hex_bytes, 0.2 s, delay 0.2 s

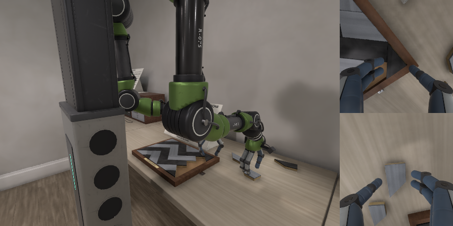R 359 392 640, -2 100 -2, -87 -3 -49, 60, tips 0 -39 145, 12 38 146, -12 38 147. L 204 384 774, -5 100 1, 99 5 -9, 52, tips 0 35 145, 12 -34 146, -12 -34 146. Base. Camera 1235, 0 21 98, 100 1 0

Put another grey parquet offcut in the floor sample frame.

8008008008008008008738008008008008008008008008008A376A7E97DD7E580195F800800800800800800800800800800800800
